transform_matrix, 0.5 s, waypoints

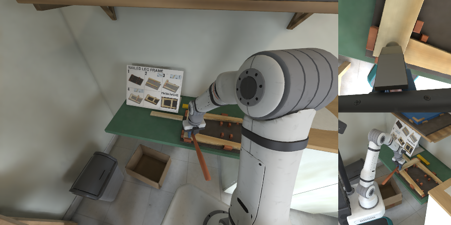R 400 265 891, -1 -1 -100, 63 -78 0, 17. Base. Head 29 47. Camera -8 187 1508, 60 33 -73, 49 -87 0
matrix: 0.780 0.625 -0.011 0.400 0.625 -0.780 -0.014 0.265 -0.018 0.004 -1.000 0.891; gripper: 0.017
base: 0.000 0.000 0.000
head: 0.507 0.821

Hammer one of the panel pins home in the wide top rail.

matrix: 0.780 0.626 -0.011 0.401 0.625 -0.780 -0.014 0.266 -0.017 0.004 -1.000 0.887; gripper: 0.000
head: 0.509 0.821
